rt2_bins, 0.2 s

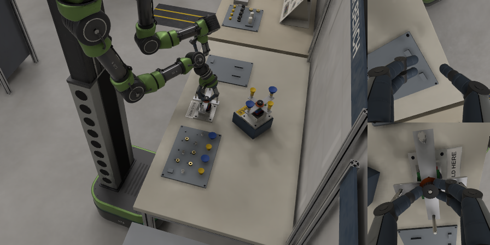R 390 176 111, 0 0 -100, -100 -4 0, 17, tips 0 -17 144, 12 16 146, -12 18 146. L 245 488 120, 0 0 -100, -89 46 0, 36, tips 0 27 145, 12 -26 147, -12 -26 146. Base. Camera 709 -1020 1374, -22 61 -76, 94 35 1

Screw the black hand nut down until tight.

0 128 128 131 128 128 129 215 128 119 131 128 135 130 128 136 130 128 128 128 128 128 128 183 128 128 128 128 128 128 128 128 128 128 128 128
